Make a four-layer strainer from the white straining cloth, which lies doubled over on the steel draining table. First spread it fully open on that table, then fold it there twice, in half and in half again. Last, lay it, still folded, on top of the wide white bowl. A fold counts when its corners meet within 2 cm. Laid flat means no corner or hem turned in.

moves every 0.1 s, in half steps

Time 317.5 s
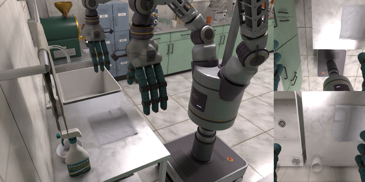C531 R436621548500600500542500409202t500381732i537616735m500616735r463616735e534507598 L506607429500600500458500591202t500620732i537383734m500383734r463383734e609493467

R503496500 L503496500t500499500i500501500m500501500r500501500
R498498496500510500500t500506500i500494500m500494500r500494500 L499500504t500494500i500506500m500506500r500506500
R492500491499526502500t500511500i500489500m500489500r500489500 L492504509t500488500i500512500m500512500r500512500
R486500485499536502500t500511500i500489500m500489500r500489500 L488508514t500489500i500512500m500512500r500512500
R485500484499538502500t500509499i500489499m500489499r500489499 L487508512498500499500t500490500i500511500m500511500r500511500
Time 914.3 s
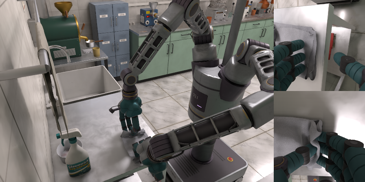C531 R493701471502600495458505591000t500479730i537500733m500507735r463500733e561533510 L515707421490585552543551425074t500553732i537450735m500450734r463447735e624587393

L504502498e494514500
L505500494r500504499
L508500491r500505499
L508500491r500506499
L506500490
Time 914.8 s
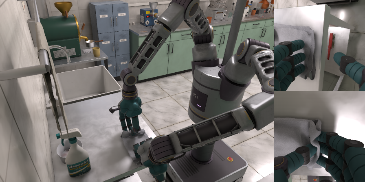C531 R493701471502600495458505591000t500479730i537500733m500507735r463500733e561533510 L516707418490585552543550425074t500553732i537450735m500450734r463447735e626588392

L505500494r500507499
L504500498
L503500500r500508499
Lr500509499
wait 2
L502484501r500510499
L502468501
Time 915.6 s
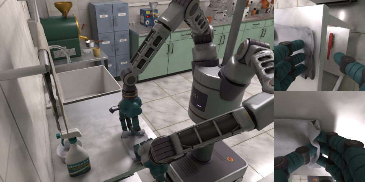C531 R493701471502600495458505591000t500479730i537500733m500507735r463500733e561533510 L516706418490585552543550425074t500553732i537450735m500450734r463450734e626587392

L502466501497500500500
L502476507497500503500r500498501
L504488511494500510500r500494501
L507492517490500518500r500494501
L510492522488500526500r500496500
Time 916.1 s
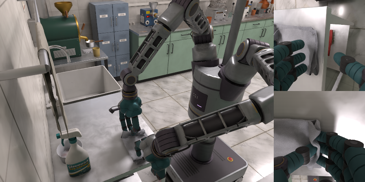C531 R493701471502600495458505591000t500479730i537500733m500507735r463500733e561533510 L517702419485587547540549423074t500553732i537450735m500450734r463452735e632580391

L510492525488500529500
L510494522489500528500
L506496518492500522500
L504504511497500513500e531518495
L503512505
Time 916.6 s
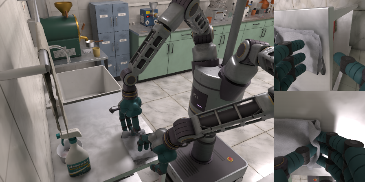C531 R493701471502600495458505591000t500479730i537500733m500507735r463500733e561533510 L518702423467586539530548418074t500553732i537450735m500450734r463450734e646575390

L503524503
L499528502
L500522503
L500508503
L502504501
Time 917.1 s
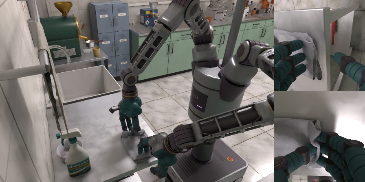C531 R493701471502600495458505591000t500479730i537500733m500507735r463500733e561533510 L518707423467585541530550419074t500553732i537446735m500450734r463450734e646581389

Li500504500
L503502500i500505500
L504502498
L504502495i500506499
L507502492i500508499
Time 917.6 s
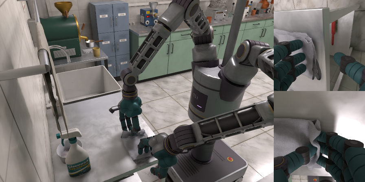C531 R493701471502600495458505591000t500479730i537500733m500507735r463500733e561533510 L518707423467585541530551419074t500553732i537445735m500450734r463450734e646581389

L508502491
L508502491i500509499
L505502494i500510499
hold
Li500511499
Li500512499
hold
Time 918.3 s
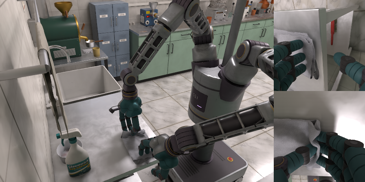C531 R493701471502600495458505591000t500479730i537500733m500507735r463500733e561533510 L519707421467585541530551419074t500553732i537447735m500450734r463450734e647581389

L503502497i500512498
L504502495i500512498
L505504494i500513498
L507504492
L507504492
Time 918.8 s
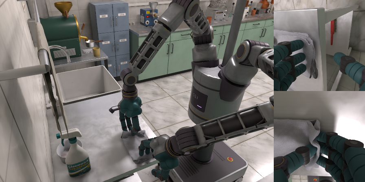C531 R493701471502600495458505591000t500479730i537500733m500507735r463500732e561533510 L519707420467585541530551419074t500553732i537448735m500450734r463450734e648582389

L507504492i500513498
L507502492
L507502492i500514498
L508504494
L507504495
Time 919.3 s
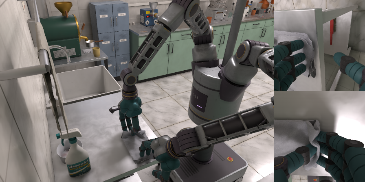C531 R493701471502600495458505591000t500479730i537500733m500507735r463500733e561533510 L520707419467585541530551419074t500553732i537449735m500450734r463450734e649582389

Li500514498
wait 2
R502502507
R501496508 Li500515498
R499494510
R498492509
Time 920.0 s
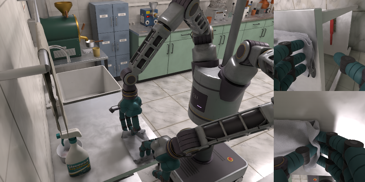C531 R493700471502600495458505591000t500479730i537500733m500508736r463500733e561532510 L520707418467585541530551420074t500553732i537449735m500450734r463450734e649582389

R498494509
R498494509
R498496509
R498496509
R496496510
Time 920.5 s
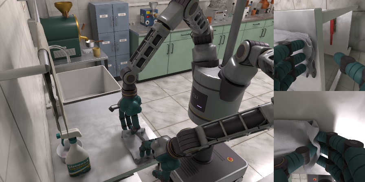C531 R493700473503600495458506591000t500479730i537500733m500507736r463500733e560532511 L520707418467585541530551420074t500553732i537450735m500450734r463450734e649582389

R496496510
R495496512
R495496512
hold
R496498507
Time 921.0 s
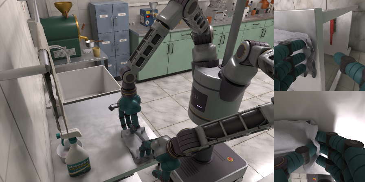C531 R492699474503600495458506591000t500478731i537500733m500507736r463500733e560531512 L520707419467585541530551420074t500553732i537450735m500450734r463450734e649582389

hold
hold
R505496491 Li500513498
R511494478
R514492472
R515494473
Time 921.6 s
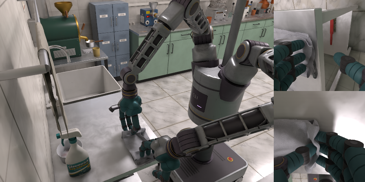C531 R494699470503600495458506591000t500479730i537500733m500507736r463500733e562532510 L520707418467585541530551420074t500553732i537450734m500450734r463450734e649582389

R514496478
R510498482
R506498487
R506500490 Li500511499
R507504492
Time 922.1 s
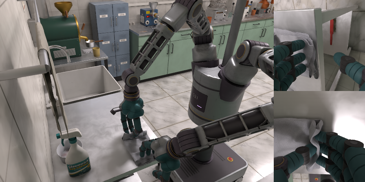C531 R496699465502600496458505591000t500479730i537500733m500507736r463500733e564533508 L520707418467585541530551420074t500553732i537451734m500450734r463450734e649582389

R505508494 Li500510499
R503512497
R503514500 Li500509499
hold
R502512501
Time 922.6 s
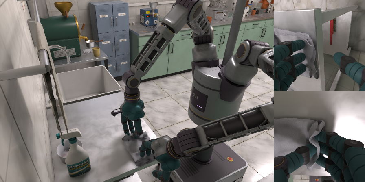C531 R496700464502600495458505591000t500479730i537500733m500507735r463500733e564535507 L520706418467585541530551420074t500553732i537451734m500450734r463450734e649582389

Li500508499
hold
L502504501t500502500i500505499m500497500r500497500
L503494503t500508500i500499500m500492500r500492500
L503486503i500497500
L502482501t500506500i500495500
L499484502498502499500i500493500
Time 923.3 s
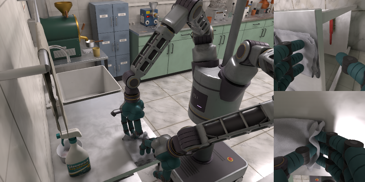C531 R496700464502600495458505591000t500479730i537500733m500507735r463500733e564535507 L521705418467585540530550419088t500560732i537449734m500443734r463443734e649579389

L496488502501502493500i500494500
L493492502506504487500i500495500
L489494504507504482500
L488496505507504482500
L485496508503508487500
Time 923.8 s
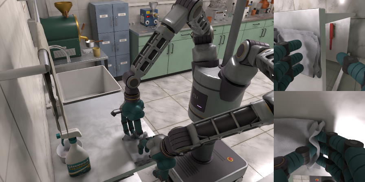C531 R496700464502600495458505591000t500479730i537500733m500507735r463500733e564535507 L519704419477586545533550420089t500560732i537443734m500443734r463442734e640581390

L485500511501510493500
L483504514500512497500
L483508514498510499500
L488510511499506502500
L495510506499502502500
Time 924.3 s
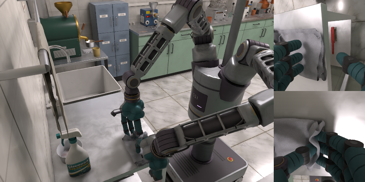C531 R496700464502600495458505591000t500479730i537500733m500507735r463500733e564535507 L515706421485586548527550418089t500560732i537442734m500442734r463442734e631585391

L500510503
R503512503 L500512503
L502514501e493524499
L502514501
hold
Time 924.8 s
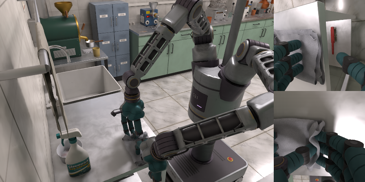C531 R496700464502600495458505591000t500479730i537500733m500507735r463500733e564535507 L515709421484586548527551418090t500560732i537442734m500442734r463441734e631588391

L502504501498500499500
L500504503i500501501r500501500
Lr500502500
L500502503i500502501m500502500
L500492503
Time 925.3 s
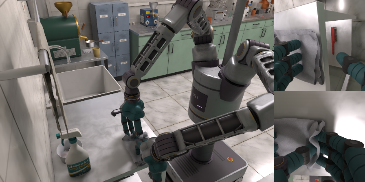C531 R496700464502600495458505591000t500479730i537500733m500507735r463500733e564535507 L515709421484586549527551418091t500560732i537441735m500441734r463441734e631589391

L502482504
L500474503i500502500r500502500
R503510505 L500470503i500500499r500501500
R503506505 L501472498r500499500
R502500507 L504474495i500499500m500499500r500499500
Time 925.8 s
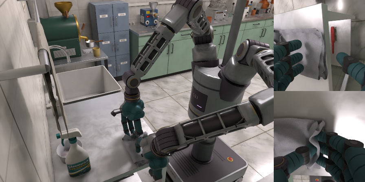C531 R496700464502600495458505591000t500479730i537500733m500507735r463500733e564534507 L515704421484587547527550418089t500560732i537443734m500442734r463442734e631584391

R501496508 L505478494
R498492511 L504484495
R495492515
R493492518
R493494520
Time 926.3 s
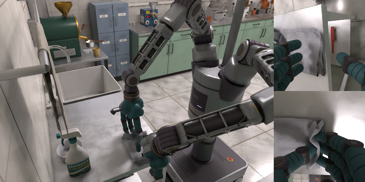C531 R495699467502600495458505591000t500479730i537500733m500508736r463500733e563533508 L516701420485587548527550418090t500560732i537442735m500442734r463442734e632582391

R492496522
R492498525
R489498528e492506501
R488496532
R487494534
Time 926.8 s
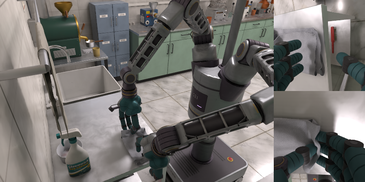C531 R492699473502600495458506591000t500479730i537500733m500508736r463500733e561531511 L516701420485587548527550418090t500560732i537442735m500442734r463442734e632582391

R485496535
R485496535
R492498525
hold
R502496501
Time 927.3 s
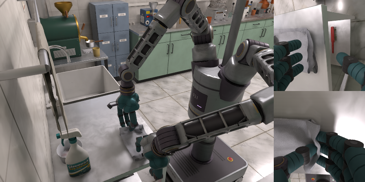C531 R490699479503600495458506591000t500479730i537500733m500508736r463500733e558530514 L516701420485587548527550418090t500560732i537442735m500442734r463442734e632582391

hold
hold
R500498503
L500498506
L494506513500498500500
L489514522500496500500
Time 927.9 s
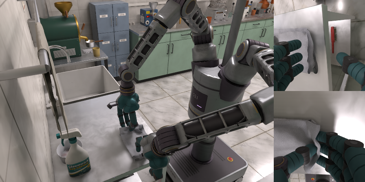C531 R490699479502600495458505591000t500479730i537500733m500508736r463500733e558530514 L515702421484586548527550418090t500560732i537442735m500442734r463442734e632583391

L486518525499494502500
L489514519
L496512510e492520501
L500512503e496526499
L503512500e496524499
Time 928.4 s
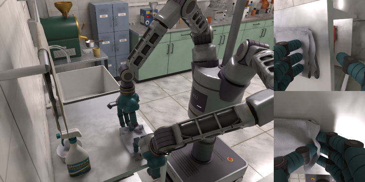C531 R490699479503600495458505591000t500479730i537500733m500508736r463500733e558530514 L513707424483587547529550418090t500560732i537442735m500442734r463442734e630586391

L500508503
L502510504
L502506504
Lm500501500
L502504501498498499500i500502500r500501500
